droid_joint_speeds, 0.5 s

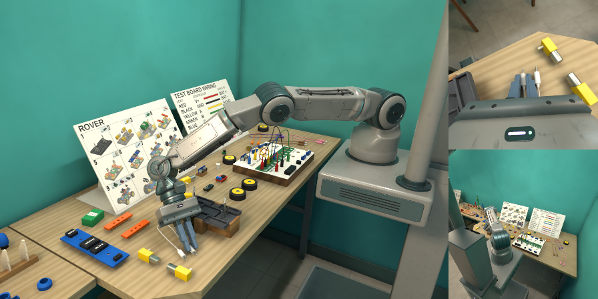R joints -53 78 -16 51 -123 -80 -134, 392 549 16, -62 27 -74, 41 91 -1, 10. Torso joints 533. Base. Camera -73 1168 609, 47 -80 -38, -85 -52 2

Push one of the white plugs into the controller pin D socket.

[-0.07, -0.22, -0.03, 0.20, 0.01, 0.05, 0.08, 1.00, 0.000, 0.000, 0.000, 0.000]
